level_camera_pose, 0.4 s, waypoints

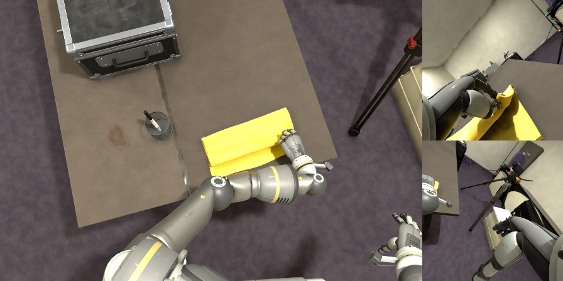R 454 928 -52, 0 100 0, 50 0 87, 81, tips 13 -10 103, 18 89 104, 3 89 105, -11 90 102, -24 88 86. L 245 1135 254, -20 84 50, 31 54 -79, 0, tips 20 -38 103, 22 -51 106, 3 -37 101, -8 -36 47, -18 -35 43. Camera 1181, -1 98 21, 100 1 0
R614732237500600500550500587081t500500500i500500500m500500500r500500500l500500500 L561784313480584550531554421000t500500500i500500500m500500500r500500500l500500500

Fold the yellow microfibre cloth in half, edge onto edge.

L562785311476575561527566430000t497478488i495520492m501503498r500501500
